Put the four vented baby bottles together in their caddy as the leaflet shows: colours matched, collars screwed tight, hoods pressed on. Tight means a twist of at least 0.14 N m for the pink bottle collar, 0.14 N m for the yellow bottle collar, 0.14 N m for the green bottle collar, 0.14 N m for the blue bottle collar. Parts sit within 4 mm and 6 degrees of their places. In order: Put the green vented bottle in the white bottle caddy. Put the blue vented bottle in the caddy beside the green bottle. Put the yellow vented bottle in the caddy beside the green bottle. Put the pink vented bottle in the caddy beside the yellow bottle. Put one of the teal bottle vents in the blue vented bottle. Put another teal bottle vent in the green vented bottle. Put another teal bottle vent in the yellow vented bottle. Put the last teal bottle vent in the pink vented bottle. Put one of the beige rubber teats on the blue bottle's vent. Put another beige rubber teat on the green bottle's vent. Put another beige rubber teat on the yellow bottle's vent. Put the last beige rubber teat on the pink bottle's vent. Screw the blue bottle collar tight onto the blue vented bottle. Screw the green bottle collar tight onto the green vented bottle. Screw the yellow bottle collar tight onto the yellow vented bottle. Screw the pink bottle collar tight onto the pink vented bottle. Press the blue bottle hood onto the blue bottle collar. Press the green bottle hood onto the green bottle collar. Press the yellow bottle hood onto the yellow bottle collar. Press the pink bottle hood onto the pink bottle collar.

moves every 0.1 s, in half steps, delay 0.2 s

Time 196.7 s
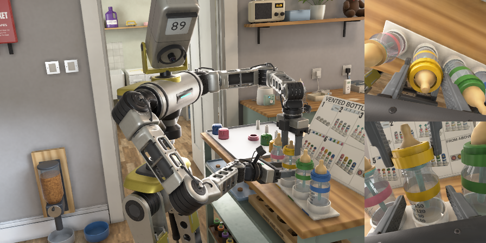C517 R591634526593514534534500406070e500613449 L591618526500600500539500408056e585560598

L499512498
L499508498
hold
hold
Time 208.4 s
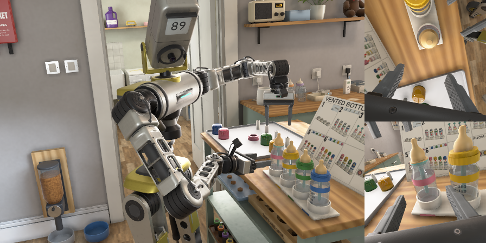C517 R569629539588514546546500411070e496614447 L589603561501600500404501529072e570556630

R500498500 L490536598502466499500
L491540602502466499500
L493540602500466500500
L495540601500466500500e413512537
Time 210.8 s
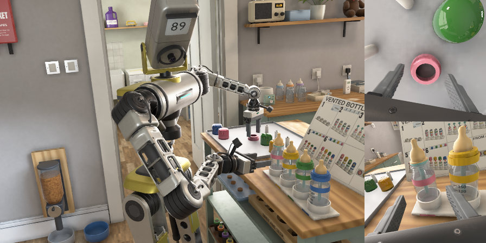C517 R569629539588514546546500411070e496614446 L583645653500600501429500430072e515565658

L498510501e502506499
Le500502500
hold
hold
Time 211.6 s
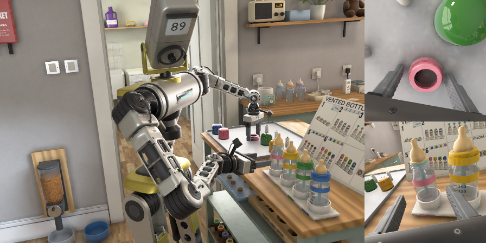C517 R569629539588514546546500411070e496614446 L582649653500600501429500430071e516566658

L500500500500500500490
L502484499500500500490
L501456496500500500490
L502430483500498500500e482494501
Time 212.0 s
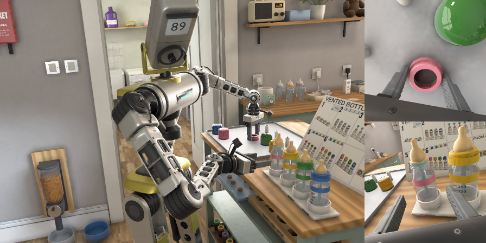C517 R569629539588514546546500411070e496614446 L582649653500600501429500430056e516566658

L501416466500494500500e484496500
L502416448500486500500e492498500
L500428432498474501500
L500442419498468501500
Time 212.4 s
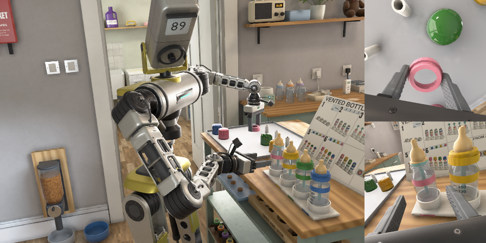C517 R569628539588514546546500411070e496614447 L583634648500600501431501428056e513565658

L505454412501466502500
L507460405501466502500
L508462400498468501500e551502496
L505460399498468501500e560504492
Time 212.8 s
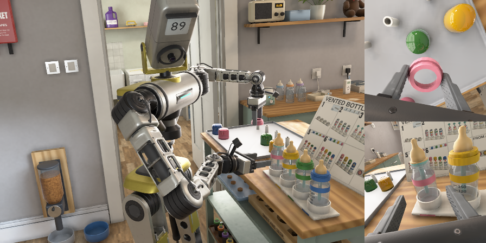C517 R569629539588514546546500411070e496614447 L583622630500600501450501414056e516564658

L503458399500466500500e569504487
L502460402500466500500
R500502500 L502464404498466501500
L504466403498466501500
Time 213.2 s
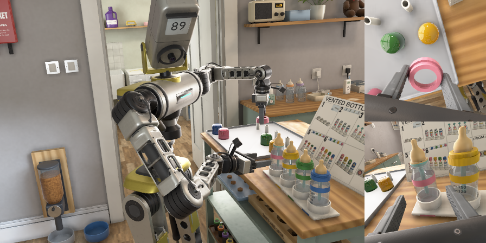C517 R570628539588514546546500411070e496614447 L584613608500600501472501404056e529564656

L506470401500466500500
L505472399500466500500
L503474399498466501500
L502478402498466501500
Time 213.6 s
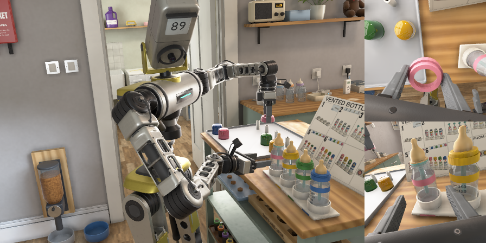C517 R570629539588514546546500411070e496614447 L585606587500600501497501400056e547561650

L502484402500466500500
L503488399500468500500e574480423
L505490399498468501500e566478417
L505498413498472501500
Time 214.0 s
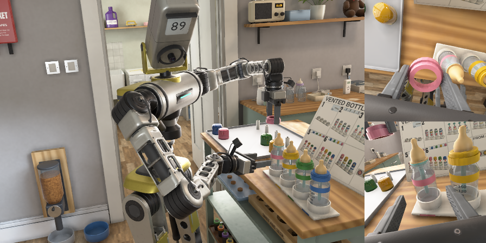C517 R569629539588514546546500411070e496614447 L585601565500600501522501402056e565558636

L502516439500480500500
L500524469499488498500
L499514488
hold
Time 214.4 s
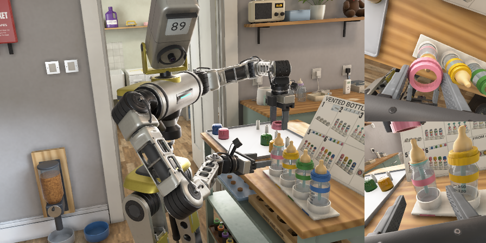C517 R570629539588514546546501411070e496614447 L586603549499600501539501408056e577555621

hold
hold
L500524500
L498546501
L500552500
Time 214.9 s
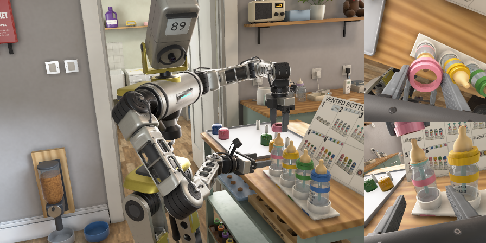C517 R569629539588514546546500411070e496614447 L586604548500600500540500408056e577556620

L502544499
L502532499
L500520500
L500510500
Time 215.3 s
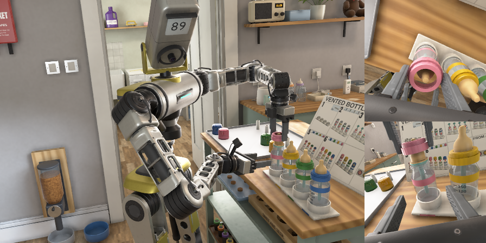C517 R570629539588514546546500411070e496614447 L586613548500600500540500408056e577559620

hold
L500500500
hold
R502502501
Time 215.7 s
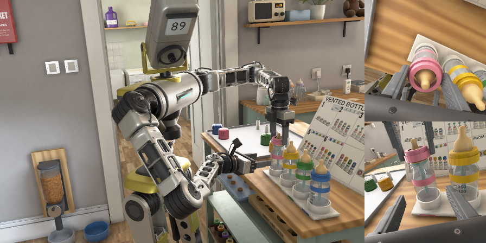C517 R569629539588514546546500411070e496614447 L586616548500600500540500408056e577560620

R520506511 L500502500
R539512522 L500504500
R559518531 L500506500
R566522536 L500504500
R559518531 L500504500
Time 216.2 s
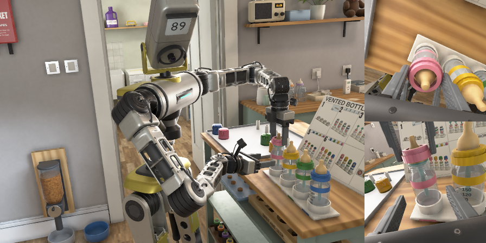C517 R575631542588514546546501411070e498615450 L586617548500600500540500408056e577561620

R544514523 L500506500
R531508516 L500506500
R522504513 L499506498
R512500507 L499510498
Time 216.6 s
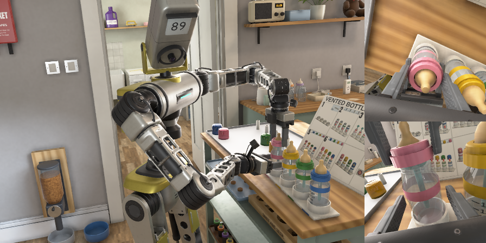C517 R587634548588514546546500411070e505615459 L586618548500600500540500408056e577561620

L500514500
hold
hold
L498504501501500502500
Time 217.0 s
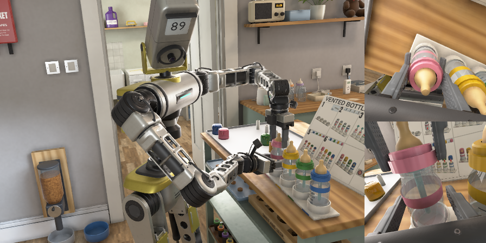C517 R589634550588514546546501411070e506615462 L586620548500600500540500408056e578561620

hold
L500504500
hold
R500502500500500500460
R500502500500500500460
R502500499500500500460
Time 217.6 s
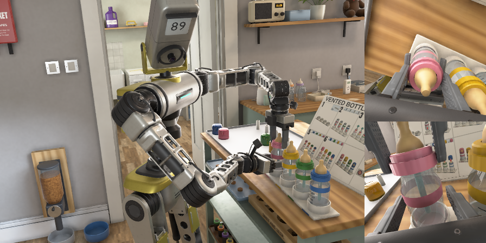C517 R589634550588514546546500411070e506615462 L586620548500600500540500408056e578562620

R500500500498500501490
R500500500498500501490 L498504501501510502500
R500500500500500500490 L498504501501528502500
L498504501501556502500
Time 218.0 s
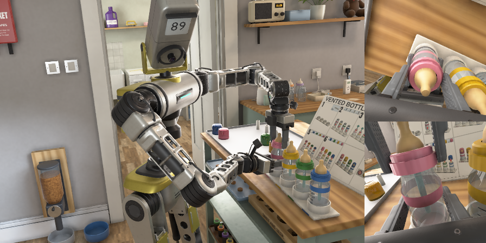C517 R589634550588514546546500411056e506615462 L586620548500600500539500408056e578562620

L498504501500582500500e502496499
L498504501500598500500
L498504501501604502500
L498504501501606502500
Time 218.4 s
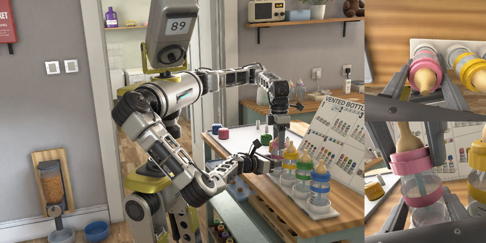C517 R589634550588514546546500411056e506615462 L586620548500600500502500400056e578561620

L499504498501606502500
L498506499501606502500e503498497
L498506501500606500500
L498506501500606500500
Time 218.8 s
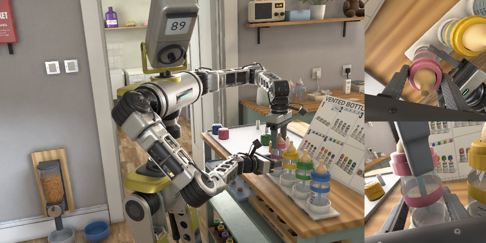C517 R589634549588513546546501411056e506615462 L586620548500600500425500434056e578562620

L500506500502606501500
L500506500502606501500e505498495
L499506498500606500500
L498506501500604500500
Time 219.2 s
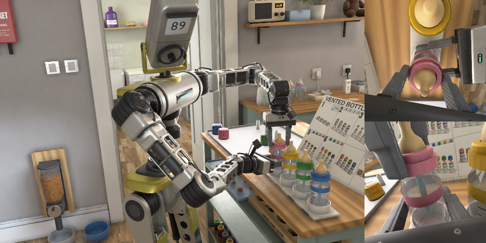C517 R589634549588513546546500411056e506615462 L586620548500600500400500505056e578562620

L498506501500604500500
L498506501500606500500
L498506499500606500500e503498497
L498506499502606499500
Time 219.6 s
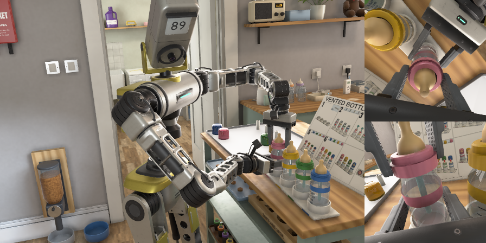C517 R589634550588513546546500411056e506615462 L586620548500600499432501573056e577561620

L498506499502606499500
L498506501500606500500
L498508501500606500500e501500502
L498508501500606500500e500498500
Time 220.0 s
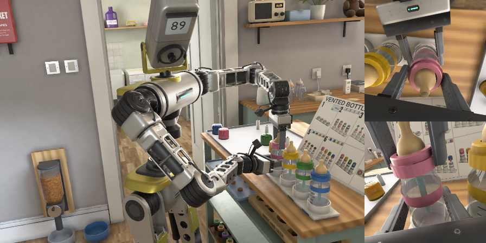C517 R589634550588513546546500411056e506615462 L586620548501600500503500600056e578561620

R502500499 L496506501500606500500e500500500
L496506501501604502500
L497506503501604502500
L497506503500582500500
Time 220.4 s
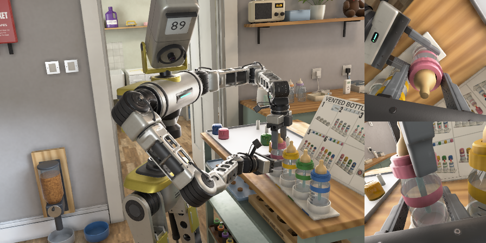C517 R589634550588514546546500411056e506615462 L586620548501600499572500569056e578561620

L497506503500542500500
L498506501502490501514
L498506501502436501512e503498497
L500504500500404500500
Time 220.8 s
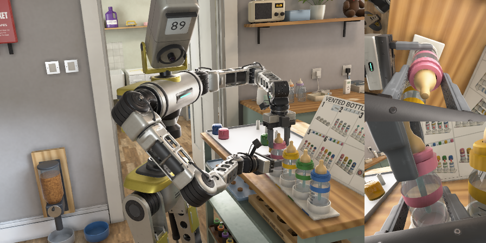C517 R589634550588514546546499411056e506615462 L586620548500600499595500530057e577561620

L500500500499396498500
L500500500500394500500e502498499
L500500500500394500500
L502498499500394500500
